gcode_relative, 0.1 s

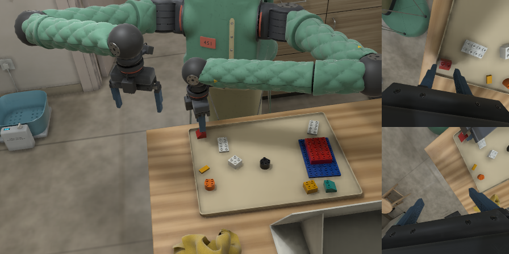R 728 -106 263, 0 0 -100, 0 100 0, 110. L 561 20 59, 0 1 -100, 91 42 1, 41. Camera 1606 333 1067, -69 -23 -68, -25 97 -8

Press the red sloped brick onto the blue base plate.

T1 G91 G1 X0.0 Y0.3 Z0.0
T2 G91 G1 X0.0 Y0.0 Z-3.9
